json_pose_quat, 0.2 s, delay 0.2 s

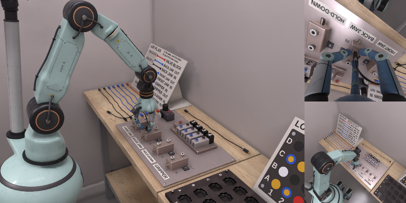R 374 -67 70, 0 0 -100, 17 99 0, 24, tips 0 -20 146, 17 10 146, -18 10 147. Camera -279 -1015 755, 53 73 -44, 81 -59 -2
{"arm": {"position": [0.374, -0.067, 0.070], "rotation": [0.002, -0.084, -0.996, -0.001], "gripper": 0.024, "thumb": [0.000, -0.020, 0.146], "index": [0.017, 0.010, 0.146], "middle": [-0.018, 0.010, 0.147]}}

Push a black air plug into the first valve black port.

{"arm": {"position": [0.374, -0.067, 0.083], "thumb": [0.000, -0.021, 0.146], "middle": [-0.017, 0.010, 0.146]}}
